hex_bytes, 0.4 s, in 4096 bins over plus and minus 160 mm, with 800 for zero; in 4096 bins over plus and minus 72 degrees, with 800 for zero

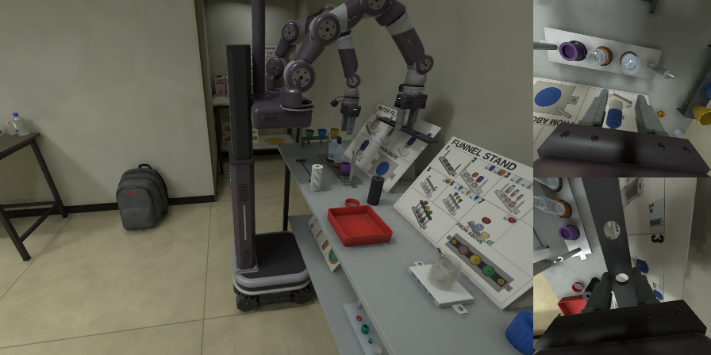R 536 284 980, 0 100 0, 99 0 16, 38. L 381 363 1190, 0 100 -1, -15 1 99, 48. Base. Camera 533, 0 46 89, 100 0 0

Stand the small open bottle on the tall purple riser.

800800800800800800B1F56EB957C68008008007C4800800800
